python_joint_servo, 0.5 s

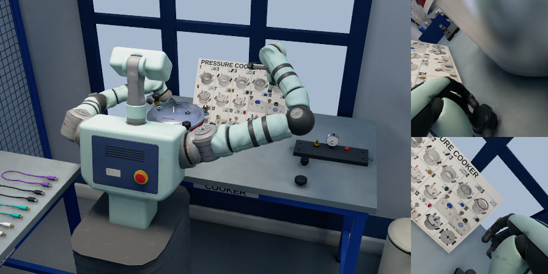R joints 104 107 -61 111 125 -96 65, 473 -378 1141, 0 0 -100, 100 -5 0, 28, tips 13 11 90, 13 67 91, 5 36 62. L joints 80 38 -55 68 125 -83 -28, 594 56 866, 0 0 -100, 1 100 0, 21, tips 14 -15 91, 14 -61 92, 5 -37 63. Torso joints 179. Base. Camera -1154 -606 1924, 82 25 -52, 28 -96 -1
right.servo_j([1.819, 1.866, -1.069, 1.938, 2.187, -1.673, 1.128])
right.gripper.move(0.028)
right.move_thumb(0.013, 0.011, 0.090)
right.move_index(0.013, 0.067, 0.091)
right.move_middle(0.005, 0.036, 0.062)
left.servo_j([1.397, 0.661, -0.958, 1.183, 2.187, -1.452, -0.492])
left.gripper.move(0.021)
left.move_thumb(0.014, -0.015, 0.091)
left.move_index(0.014, -0.061, 0.092)
left.move_middle(0.005, -0.037, 0.063)
torso.move(0.179)
base.move(0.000, 0.000, 0.000)

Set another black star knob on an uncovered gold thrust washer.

left.servo_j([1.423, 0.670, -0.953, 1.185, 2.210, -1.478, -0.468])
left.gripper.move(0.004)
left.move_thumb(0.014, -0.024, 0.089)
left.move_index(0.015, -0.052, 0.089)
left.move_middle(0.005, -0.037, 0.058)
